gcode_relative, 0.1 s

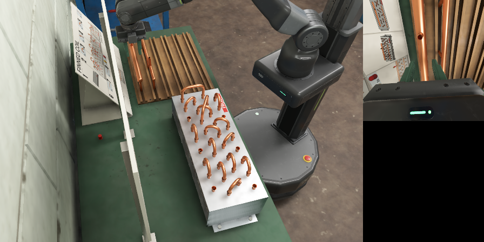R 594 -415 97, 0 0 -100, -94 35 0, 40. Base. Camera 1034 532 926, -37 -50 -78, -81 58 1

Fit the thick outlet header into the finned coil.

G91 G1 X0.1 Y0.1 Z-6.4 A0.1 B0.1 C0.0 S0.1
